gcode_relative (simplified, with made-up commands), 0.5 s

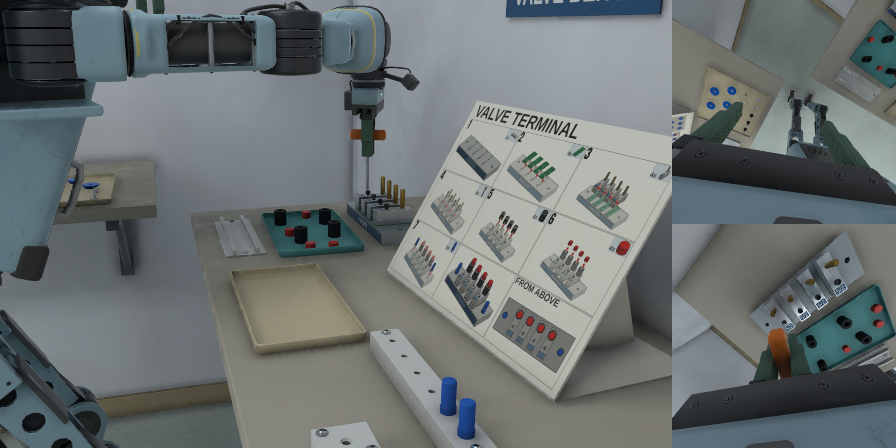R 640 -78 144, 0 0 -100, -66 -76 0, 15. L 330 279 391, 0 0 -100, 0 -100 0, 110. Base. Camera -84 -1206 381, 48 83 -28, 87 -50 -1

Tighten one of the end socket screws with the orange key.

T1 G91 G1 X-0.4 Y-0.1 Z-6.8 A-0.2 B0.0 C32.4 S0.0
